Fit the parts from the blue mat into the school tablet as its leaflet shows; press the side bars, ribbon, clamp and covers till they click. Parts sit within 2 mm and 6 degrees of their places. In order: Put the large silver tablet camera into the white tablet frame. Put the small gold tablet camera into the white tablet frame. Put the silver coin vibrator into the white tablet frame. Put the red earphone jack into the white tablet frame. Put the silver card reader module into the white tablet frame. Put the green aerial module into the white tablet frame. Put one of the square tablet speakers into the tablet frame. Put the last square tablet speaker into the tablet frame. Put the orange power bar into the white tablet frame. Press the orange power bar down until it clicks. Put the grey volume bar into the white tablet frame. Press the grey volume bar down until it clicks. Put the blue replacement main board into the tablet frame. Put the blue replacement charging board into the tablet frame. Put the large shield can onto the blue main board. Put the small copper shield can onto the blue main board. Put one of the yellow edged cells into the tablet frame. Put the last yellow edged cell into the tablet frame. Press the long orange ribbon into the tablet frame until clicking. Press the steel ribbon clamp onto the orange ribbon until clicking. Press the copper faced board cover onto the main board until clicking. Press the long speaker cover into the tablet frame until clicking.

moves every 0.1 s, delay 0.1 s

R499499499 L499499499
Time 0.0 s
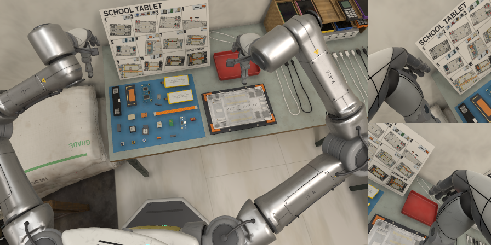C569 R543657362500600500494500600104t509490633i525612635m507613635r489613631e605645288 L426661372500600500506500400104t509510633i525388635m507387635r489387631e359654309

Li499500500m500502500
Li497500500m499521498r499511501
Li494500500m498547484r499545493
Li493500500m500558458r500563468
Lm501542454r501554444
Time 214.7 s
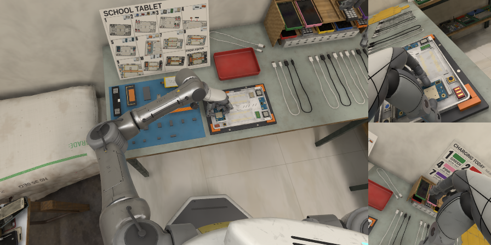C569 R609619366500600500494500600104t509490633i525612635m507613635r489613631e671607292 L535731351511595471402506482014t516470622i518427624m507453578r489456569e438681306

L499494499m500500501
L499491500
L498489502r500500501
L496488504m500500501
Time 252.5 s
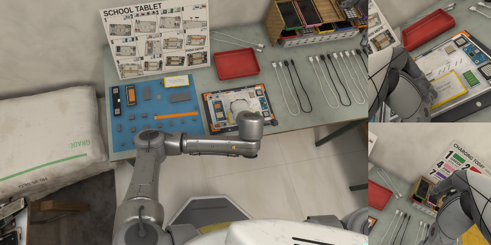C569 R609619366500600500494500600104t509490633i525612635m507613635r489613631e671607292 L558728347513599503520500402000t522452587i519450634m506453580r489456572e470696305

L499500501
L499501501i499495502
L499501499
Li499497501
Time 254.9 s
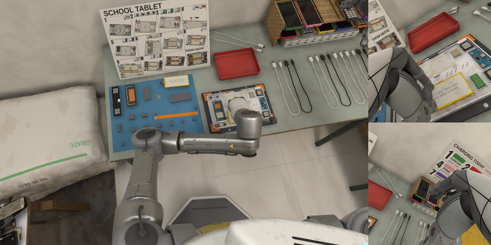C569 R609619366500600500494500600104t509490633i525612635m507613635r489613631e671607292 L555722346513599503520500402007t518460618i516421639m506453580r489456572e468695306

Lt493538507
Lt497518498i500489497
Lt499507498
hold
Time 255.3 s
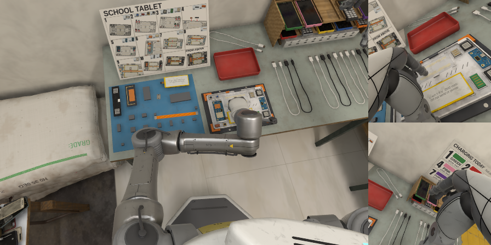C569 R609619366500600500494500600104t509490633i525612635m507613635r489613631e671607292 L555722346513599503520500402069t509507634i516391635m506453580r489456572e468695306

L495498502t501497500i500504501
L489496506500500499500t501492501i500508501e488494503
L479495512501501499500t502489501i500511501
L468496519501502498500t502489500i500510500
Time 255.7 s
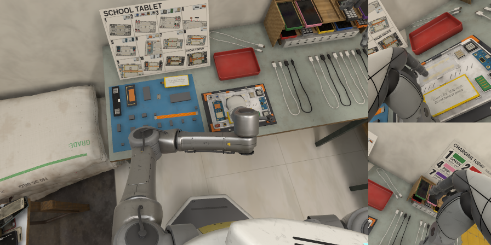C569 R609619366500600500494500600104t509490633i525612635m507613635r489613631e671607292 L552721349514599503520500402063t510503634i516395636m506453580r489456572e466694307

L460497524t502490498i500510498
L457497526501501498500t502490495i500510495
L456498527501501498500t502492494i500510492e461488494
L455500528501502498500t501495495i500505495e462486494
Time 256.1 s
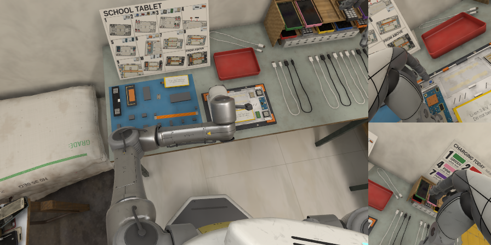C569 R609619366500600500494500600104t509490633i525612635m507613635r489613631e671607292 L535721360517599503517500402042t512489631i516410632m506453580r489456572e451691305

L454500528t501496496i500502497e465487492
L454500528501501498500t500496499i500503500m500500499r500500499e468489491
L455500528501501498500t500500499i500501499m501500500e471489490
L455501528502501498500t500500501i500501500e475489491
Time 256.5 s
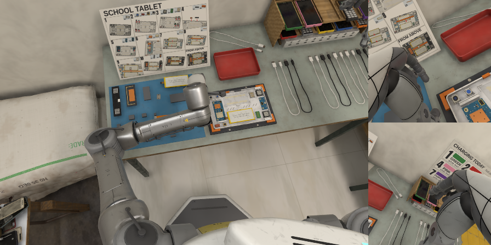C569 R609619366500600500494500600104t509490633i525612635m507613635r489613631e671607292 L516721374519598503515501401034t514484627i516415628m506453580r489456571e435685302

L455502527502501498500t500497500i500503499m500500499r500500499e477488491
L456503526501501498500t500499500i500499500m499500500r500500501
L462504523501501498500t500497499i500502499r500501500
L468505519502501498500t500501499i500498499m500500501r500500501
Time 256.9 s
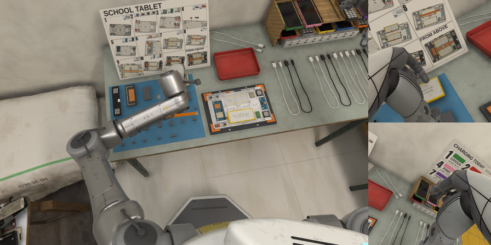C569 R609619366500600500494500600104t509490633i525612635m507613635r489613631e671607291 L498722386522598504513501401032t514483627i516416628m506453579r489456571e424679299

L477505514t500499499i500502499r500500499
L485505508501501499500t500502499i500498499r500500501
L492504504i500499500
hold
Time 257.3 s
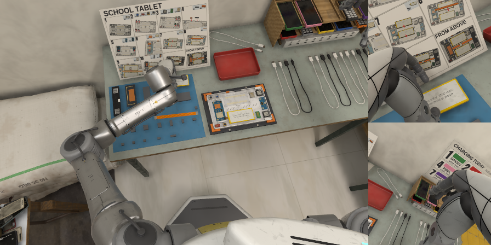C569 R609619366500600500494500600104t509490633i525612635m507613635r489613631e671607291 L489725392524597505511502401033t514483625i516415626m507453580r489457571e421678297

L499500499
Lr500500499
hold
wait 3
L501499499
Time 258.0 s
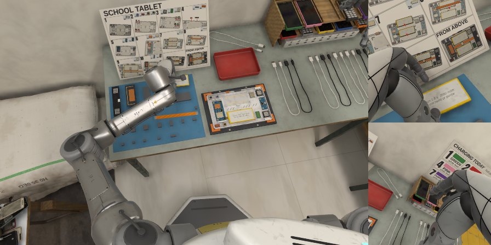C569 R609619366500600500494500600104t509490633i525612635m507613635r489613631e671607291 L489725393524597505511502401034t514484625i516415627m507453580r489457571e420678296

hold
hold
hold
L502506499
L505512499
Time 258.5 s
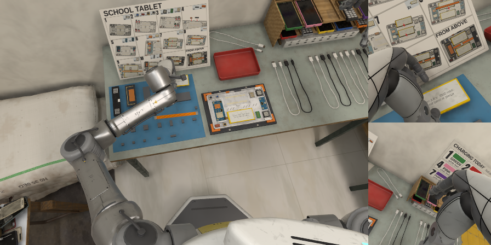C569 R609619366500600500494500600104t509490633i525612635m507613635r489613631e671607291 L489725393524597505511502401034t514484625i516415627m507453580r489457571e421678297

L505513499
L503511500
L501508499
L500505498
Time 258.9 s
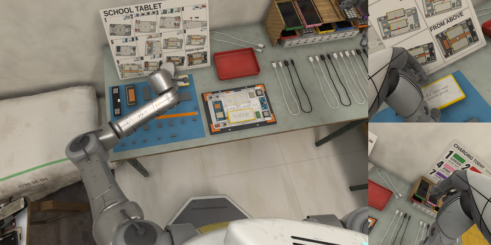C569 R609619366500600500494500600104t509490633i525612635m507613635r489613631e671607291 L491731393524597505511502401034t514484625i516415627m507453580r489457571e423682296

hold
L499500499
Lt501498498i500502498
Lt501495497i500505497
hold
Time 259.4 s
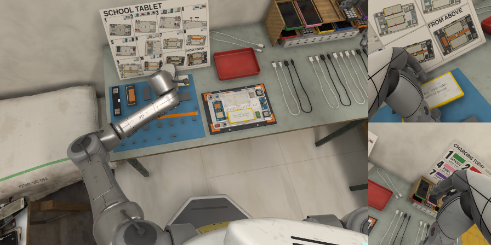C569 R609619366500600500494500600104t509490633i525612635m507613635r489613631e671607291 L491732393524597505511502401032t514483623i516416625m507453580r489457571e424683296

Lt500499502i500501501
Lt500497502i501503501m500500498r500500499
Li501504500m500500496r500500497
Lt500495500
Lt500496499m500500497r500500497
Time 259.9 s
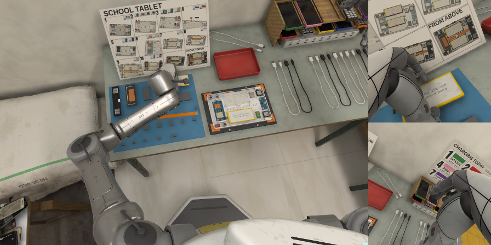C569 R609619366500600500494500600104t509490633i525612635m507613635r489613631e671607291 L491732393524597505511503401030t514482625i517418625m507453578r489457570e424682296

Lt500496499m500500497r500499497
Lt500496499i500503499m500500497
Lt500496499r500499498
Lt500496499
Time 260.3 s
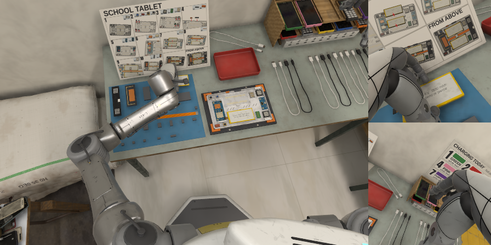C569 R609619366500600500494500600104t509490633i525612635m507613635r489613631e671607292 L491732393524597505511503401029t514481624i517419624m507453574r489456566e424682296

L500500499
L500499499t500494498i500505498m500500499
L500497499
L499496499
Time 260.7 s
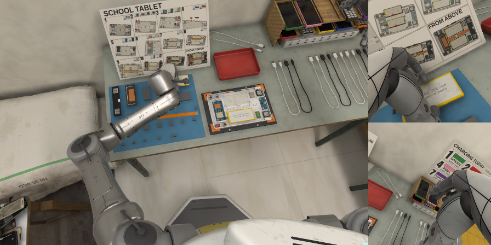C569 R609619366500600500494500600104t509490633i525612635m507613635r489613631e671607292 L491732393524597505511502401028t515480623i516419624m507453573r489455565e424682296

L499493499
L499490499t500494498i501507498m500499499r500499499e498492505
L500490499t500493498m500499498r500499498
L500491499t500493499i501508498m500499497r500499497
